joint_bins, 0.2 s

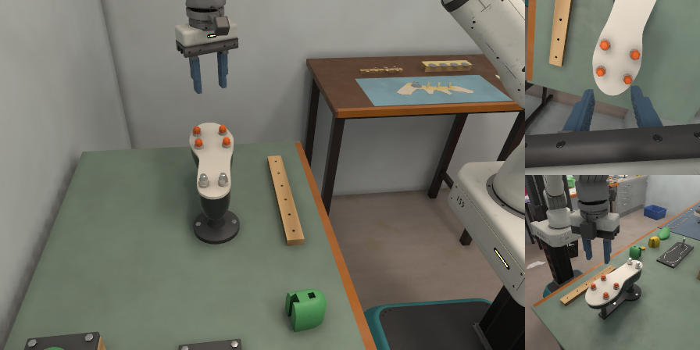R joints 19 43 60 -1 77 47, 693 -218 1045, -1 -1 -100, 91 41 -1, 44. Torso joints 480. Camera 666 557 1404, -9 -79 -61, -100 9 2

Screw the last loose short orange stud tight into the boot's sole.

128 115 143 128 126 70 139 128
